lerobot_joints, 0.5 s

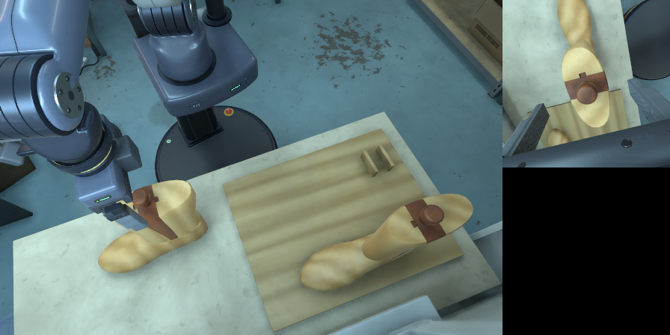R joints 28 26 73 0 81 71, 469 -215 275, 0 0 -100, -99 14 0, 100. Torso joints 505. Base. Camera 726 -116 708, -41 16 -90, 48 87 -7
{"j1.pos": 27.7, "j2.pos": 26.2, "j3.pos": 72.6, "j4.pos": -0.2, "j5.pos": 81.1, "j6.pos": 70.6, "grip.pos": 91, "t1.pos": 505.0, "forward.pos": 0.0, "left.pos": 0.0, "turn_left.pos": 0.0}

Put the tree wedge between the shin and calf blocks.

{"j1.pos": 28.9, "j2.pos": 17.2, "j3.pos": 77.5, "j4.pos": -0.2, "j5.pos": 85.4, "j6.pos": 69.4, "grip.pos": 91, "t1.pos": 505.0, "forward.pos": 0.0, "left.pos": 0.1, "turn_left.pos": 0.0}
